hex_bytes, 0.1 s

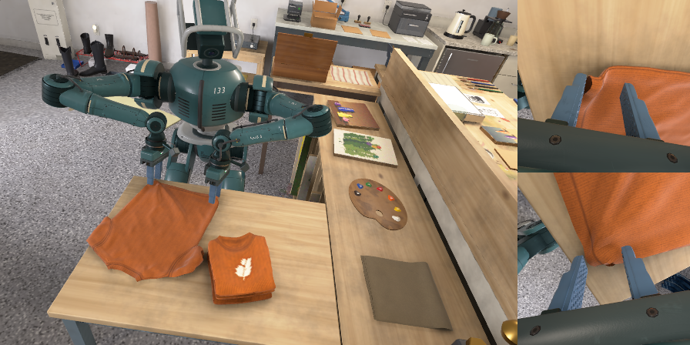R -284 771 910, -6 98 -20, -28 -21 -94, 39. L -62 771 841, -7 98 -20, -28 -21 -94, 39. Base. Camera 802, 7 61 79, 99 -12 0

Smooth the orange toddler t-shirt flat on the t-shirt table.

80081F77980E7F782BA417FD81777D80E80083AA4E800800800
